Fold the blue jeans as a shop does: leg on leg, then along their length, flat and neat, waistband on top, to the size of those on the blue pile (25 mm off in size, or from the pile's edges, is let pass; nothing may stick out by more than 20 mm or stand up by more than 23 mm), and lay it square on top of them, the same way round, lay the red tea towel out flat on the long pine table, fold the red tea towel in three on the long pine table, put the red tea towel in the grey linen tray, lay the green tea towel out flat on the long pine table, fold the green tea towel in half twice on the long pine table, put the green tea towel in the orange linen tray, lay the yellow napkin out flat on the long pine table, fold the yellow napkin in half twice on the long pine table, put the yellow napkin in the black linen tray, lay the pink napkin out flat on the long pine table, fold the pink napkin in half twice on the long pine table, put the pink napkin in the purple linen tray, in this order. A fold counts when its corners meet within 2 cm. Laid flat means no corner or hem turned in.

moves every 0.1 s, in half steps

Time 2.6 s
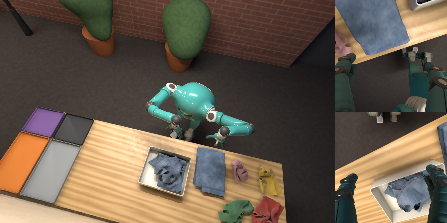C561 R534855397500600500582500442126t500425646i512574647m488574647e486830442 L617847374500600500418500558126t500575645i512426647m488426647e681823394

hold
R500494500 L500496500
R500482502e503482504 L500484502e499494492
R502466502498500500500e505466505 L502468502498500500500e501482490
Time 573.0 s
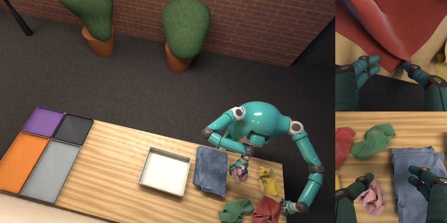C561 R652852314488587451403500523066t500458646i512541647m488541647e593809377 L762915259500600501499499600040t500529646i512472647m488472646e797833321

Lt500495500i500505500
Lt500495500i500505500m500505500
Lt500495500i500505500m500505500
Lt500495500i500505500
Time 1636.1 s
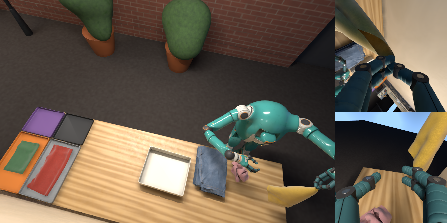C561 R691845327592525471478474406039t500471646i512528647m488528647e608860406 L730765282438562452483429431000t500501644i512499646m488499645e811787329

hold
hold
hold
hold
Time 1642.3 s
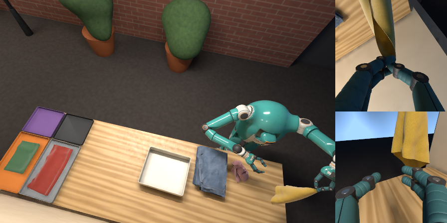C561 R704848324579513440440499420039t500471646i512528647m488528647e607861410 L732768279469571437572474435000t500500643i512501645m488499645e802779331

R518504498498514496500e526544498 L502502498510468518500
R516502496496514496500 L504502496510468518500
R518502494496514498500 L504502498508470518500
R520504492498514498500 L504504496508470516500
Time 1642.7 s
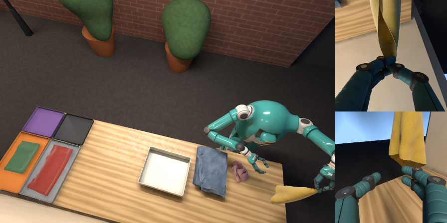C561 R708848323573510432432499427039t500471646i512528647m488528647e614872409 L733768279474571435587488453000t500500643i512501645m488499645e800779331

R520502494498514496500 L504504496508470516500e498490506
R520504494498514496500 L502502498508470518500e502484510
R518506494496514498500 L504502500508470518500e500488508
R520508494496514498500 L506504498510470518500
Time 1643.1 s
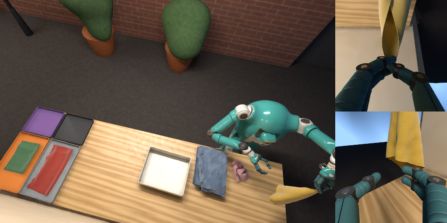C561 R712849322565506425425499434039t500471646i512528647m488528647e626883409 L734769278480572434596503474000t500500643i512502645m488499645e800776332

R520506494498514498500 L504504496510470516500
R518504494498514498500 L504504494508474514500i500515491
R516502496498512498500e558538504 L504504496506478512500
R512502498498508498500e550532508 L504502500504484510500
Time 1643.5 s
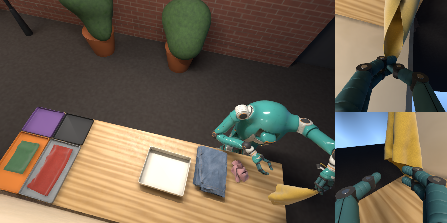C561 R716850320558504419419500442039t500471646i512528647m488528647e638892410 L735770277484574435599514492000t500500643i512502645m488499645e798776332

R508502500498504498500e538524508 L502500502502488506500
Re520512504
hold
hold
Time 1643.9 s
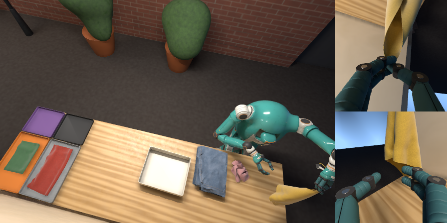C561 R716850320557503418418500443039t500471646i512528647m488528647e643895411 L735770278486574435599516496000t500500643i512502645m488499645e797776332

hold
hold
hold
L500500500500500502500
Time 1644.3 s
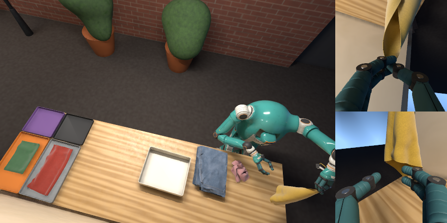C561 R716850320557503418418500443039t500471646i512528647m488528647e643895411 L735770278485574435599516496000t500500643i512502645m488499645e797776332

hold
L500500500
hold
hold
